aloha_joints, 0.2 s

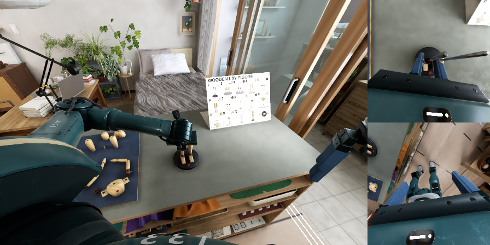R joints 95 37 -61 121 -69 115 -90, 326 -133 363, 0 0 -100, 0 -100 0, 110. L joints 67 56 -87 121 -144 88 100, 468 273 122, 50 30 -81, 52 -86 1, 26. Torso joints 491. Base. Head 31 38. Camera 103 45 571, 67 41 -62, 52 -86 0
[1.178, 0.979, -1.521, 2.115, -2.518, 1.538, 1.746, 0.24, 1.655, 0.647, -1.056, 2.109, -1.196, 2.007, -1.576, 1.00, 0.491, 0.000, 0.000, 0.000, 0.545, 0.671]

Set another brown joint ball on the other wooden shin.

[1.215, 0.974, -1.480, 2.196, -2.452, 1.633, 1.767, 0.24, 1.655, 0.647, -1.056, 2.110, -1.196, 2.007, -1.575, 1.00, 0.491, 0.000, 0.000, 0.000, 0.544, 0.671]
